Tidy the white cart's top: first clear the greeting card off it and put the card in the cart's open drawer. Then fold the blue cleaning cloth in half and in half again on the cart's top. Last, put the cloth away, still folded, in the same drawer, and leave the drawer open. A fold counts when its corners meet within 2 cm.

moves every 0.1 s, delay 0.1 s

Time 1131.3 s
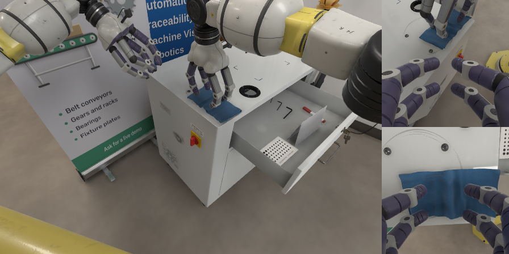C546 R520623418511599509559501419070t529453735i529548735m471548735r471451735e579541315 L459604438567571480471500404022t530524734i529476735m471476735r471524735e348573354

R500494498499500502500t500513500i500487500m500488500r500512500
R500494497498500502500t500513500i500487500m500488500r500512500
R500493497t500507500i500494500m500490500r500511500
R499493497498500501500i500494500m500495500r500505500
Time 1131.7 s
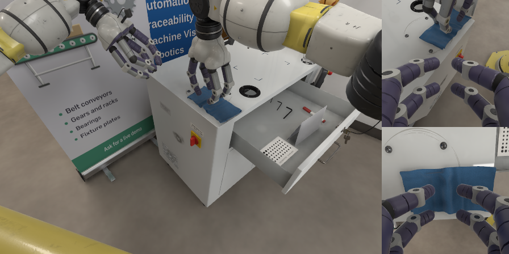C546 R519620417508599506559500419038t529469735i529533735m471534735r471465735e580540315 L459604438567571480471500404022t530524734i529476735m471476735r471524735e348573354

R499493497499500502500t500501500i500499500m500499500r500501500
R500493497499500502500i500497500m500498500r500502500
R500493497498500502500
R499494497
